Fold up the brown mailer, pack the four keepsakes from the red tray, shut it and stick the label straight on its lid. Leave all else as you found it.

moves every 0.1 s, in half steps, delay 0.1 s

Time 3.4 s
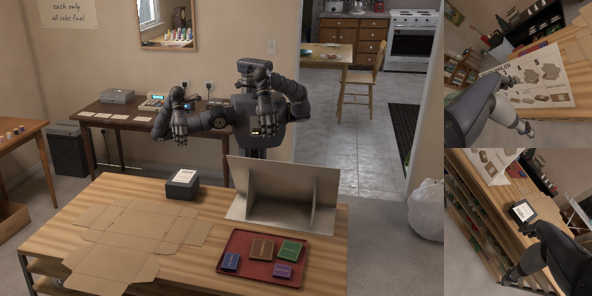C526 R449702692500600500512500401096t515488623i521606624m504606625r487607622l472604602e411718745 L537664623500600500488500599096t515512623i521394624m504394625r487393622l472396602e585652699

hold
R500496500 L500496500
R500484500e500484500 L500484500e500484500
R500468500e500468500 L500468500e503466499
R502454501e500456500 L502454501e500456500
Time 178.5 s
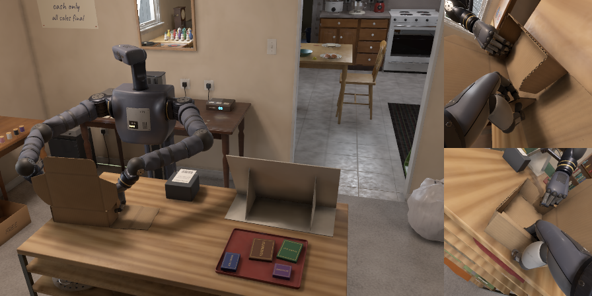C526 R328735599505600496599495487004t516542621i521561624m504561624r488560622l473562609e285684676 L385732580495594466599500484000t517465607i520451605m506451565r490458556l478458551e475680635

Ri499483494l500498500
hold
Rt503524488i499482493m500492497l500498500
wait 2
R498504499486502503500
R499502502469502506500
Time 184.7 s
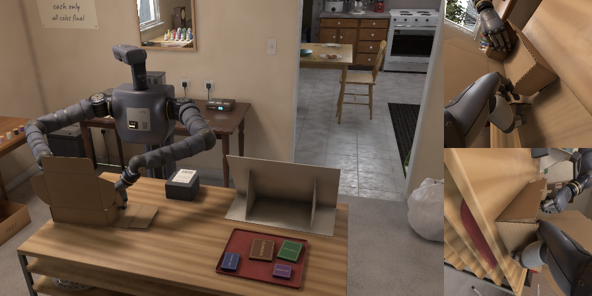C526 R329734599492576436599500488003t516539624i523558625m503557625r488556621l473555609e269687698 L386731585495594467599500483011t517473608i519443607m506452567r490458557l478459552e478679636

L506498538502504501500t500502499m500502504r500501504l500500503
Lt500497499i499497500m500502504l500500503
L497504501m500502505r500500502l500500502
L497506501501500498500r500500502
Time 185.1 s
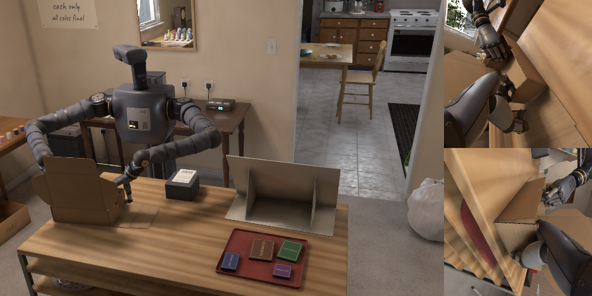C526 R329734599492576436599500488003t516539624i523557625m503557625r488556622l472556609e269687698 L388729593493594467598501480024t516481607i517427607m506456572r490460562l478460556e484678638

Lm500500504r500500502l500500501
Rm501491496l502497499 Lm500500503r500500502l501500501
Lt501496500i500504500m500500501r500500502l501501502
Lt501495500i500505500
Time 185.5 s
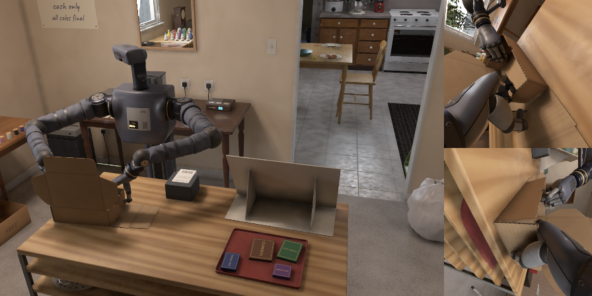C526 R329734599492576436599500488003t516539624i523557625m504557625r488556622l473556609e269687698 L388729594493594467598500481022t516479606i517427607m506457575r490460565l479460558e484678638

L498508499m500499500
Li500505500
Lt500499500i500505500
Lt500498500i500505500
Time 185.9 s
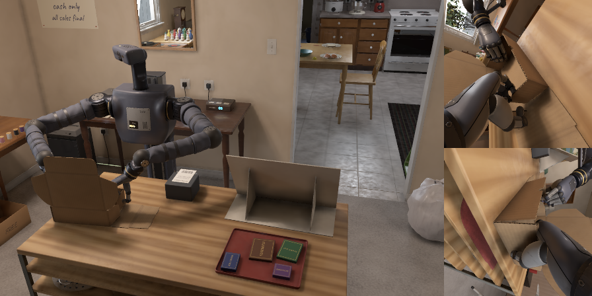C526 R329734599492576436599500488003t516539624i523557625m504557625r488556622l473556609e269687698 L388729594493594467598500481014t517474606i517433608m506456573r490460566l479461560e484678638

Lt500497500i500505500m500500501
Lt501496500i501505500
Li501505500
Lt500497500i500505500
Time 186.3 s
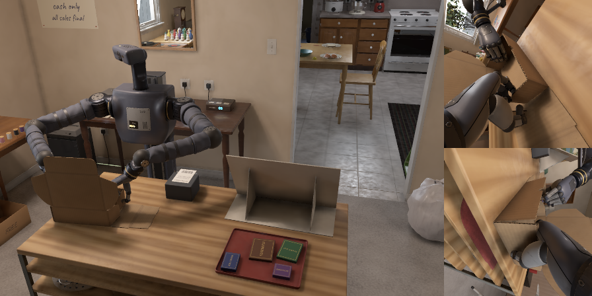C526 R329734599492576436599500488003t516539624i523557625m504557625r488556622l473556609e269687698 L388729594493594467598500481007t518471607i518440608m506457573r490460566l479461560e484678638

Lt500497500i500505500
Lt500496500i500499500
Lt500496500
Lt500496500
